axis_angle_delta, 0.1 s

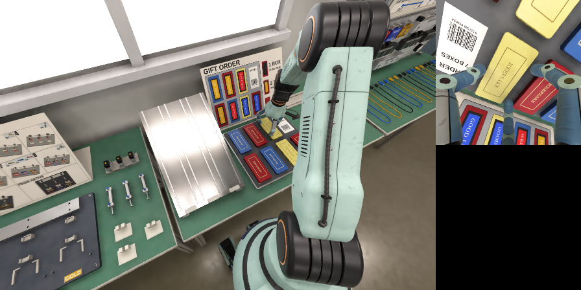R 403 -298 869, 0 1 -100, 3 100 1, 79, tips 0 -48 147, 41 24 147, -41 24 146. Base. Head -28 56. Camera 35 177 1516, 49 -26 -83, -47 -88 0

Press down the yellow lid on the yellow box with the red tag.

position: 0.0 -0.4 0.1; gripper: 6.0; thumb: 0.0 1.1 0.0; index: -1.0 -0.6 0.0; middle: 1.0 -0.6 0.0
base: 0.0 0.0 0.0
